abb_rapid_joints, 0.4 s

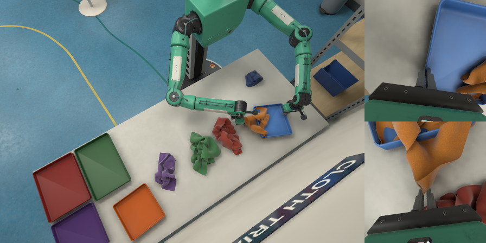R joints 63 39 -69 92 72 -84 -15, 640 -186 809, 8 16 -98, 90 -45 0, 8. L joints 86 12 -105 50 97 -75 13, 768 114 805, 1 1 -100, -42 -91 -1, 4. Torso joints 577. Base. Camera 846 -720 2015, -31 17 -94, 53 85 -1
T_ROB_R: MoveAbsJ [62.9,38.5,-68.5,92.2,71.8,-84.3,-14.7], vmax, fine, tool0;
T_ROB_R: g_MoveTo 8.2;
T_ROB_L: MoveAbsJ [86.2,12.1,-105.0,50.0,96.8,-75.1,12.9], vmax, fine, tool0;
T_ROB_L: g_MoveTo 3.5;
Set_torso [577.3];
Set_base [0.0,0.0,0.0];

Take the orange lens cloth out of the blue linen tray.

T_ROB_R: MoveAbsJ [63.2,38.6,-68.3,92.3,72.1,-84.8,-14.6], vmax, fine, tool0;
T_ROB_R: g_MoveTo 49.8;
T_ROB_L: MoveAbsJ [86.4,12.0,-105.5,50.2,96.2,-74.9,13.4], vmax, fine, tool0;
T_ROB_L: g_MoveTo 0.5;
